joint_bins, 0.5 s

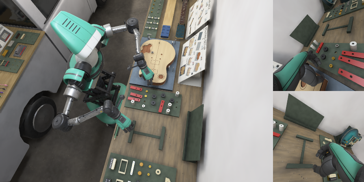R joints 114 91 -85 119 72 -86 51, 454 -416 206, -1 1 -100, 91 -42 -1, 28, tips 15 25 124, 21 68 125, 4 69 125, -12 69 122, -27 71 109. L joints 99 32 -87 106 70 -64 39, 500 -35 111, -1 0 -100, -77 64 1, 34, tips 15 -22 125, 24 -71 125, 7 -71 125, -10 -40 66, -21 -39 60. Torso joints 231. Base. Camera 656 -664 1303, -16 40 -90, 97 22 -8

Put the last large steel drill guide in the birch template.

128 128 128 128 128 128 128 75 128 128 128 128 128 128 128 128 128 128 128 128 128 128 128 131 52 126 64 127 128 128 91 128 128 128 128 128 128 128 128 128 128 128 128 128 128 128 127 128 128 128
